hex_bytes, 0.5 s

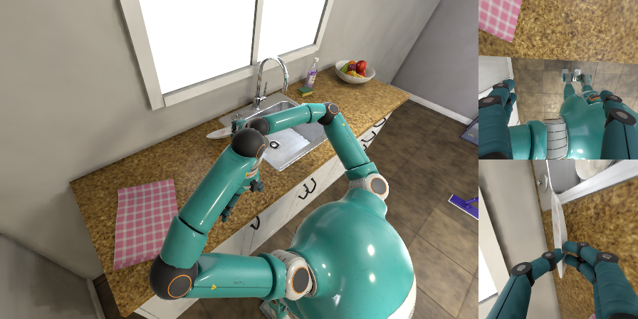R 5 660 769, -39 65 65, 33 76 -56, 0, tips 0 1 143, 12 16 145, -12 16 145. L 35 563 341, 0 100 0, 77 0 64, 126, tips 0 75 145, 12 -74 147, -12 -74 147. Camera 1722, 4 74 67, 100 -5 0

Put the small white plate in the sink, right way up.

C5D8B6776826B41ADEFFF800800800800800800800800800800800800800800800000800800800800800800800800800
